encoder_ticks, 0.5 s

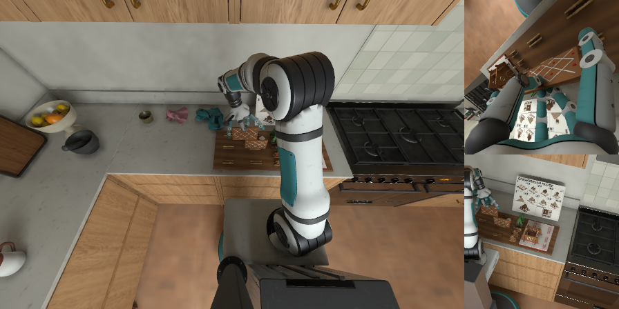R joints -22 30 97 -15 70 28, 541 127 229, -15 -33 -93, 99 0 -16, 2, tips 0 -8 146, 89 -29 145, 6 8 147, -6 8 147, -89 -29 146. Torso joints 830. Camera 10 189 850, 51 1 -86, 1 -100 0
1798,2389,3146,1872,2845,2365,2,0,-8,146,89,-29,145,6,8,147,-6,8,147,-89,-29,146,830

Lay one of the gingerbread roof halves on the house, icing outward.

1940,2385,3197,1844,2866,2223,8,0,13,131,90,-29,145,-7,-9,133,7,-10,132,-90,-29,145,830
